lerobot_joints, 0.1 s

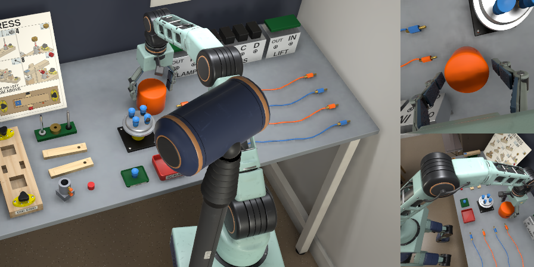R joints -9 47 9 70 -7 63 2, 626 150 916, 0 0 -100, -28 96 0, 110. Torso joints 329. Base. Camera -798 423 2427, 62 -20 -76, -17 -98 12
{"j1.pos": -9.1, "j2.pos": 47.4, "j3.pos": 8.6, "j4.pos": 69.8, "j5.pos": -7.0, "j6.pos": 63.3, "j7.pos": 1.6, "grip.pos": 80, "t1.pos": 329.4, "forward.pos": 0.0, "left.pos": 0.0, "turn_left.pos": 0.0}

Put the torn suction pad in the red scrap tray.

{"j1.pos": -8.2, "j2.pos": 45.7, "j3.pos": 10.4, "j4.pos": 68.0, "j5.pos": -8.0, "j6.pos": 67.0, "j7.pos": -5.3, "grip.pos": 80, "t1.pos": 329.5, "forward.pos": 0.0, "left.pos": -0.1, "turn_left.pos": 0.0}
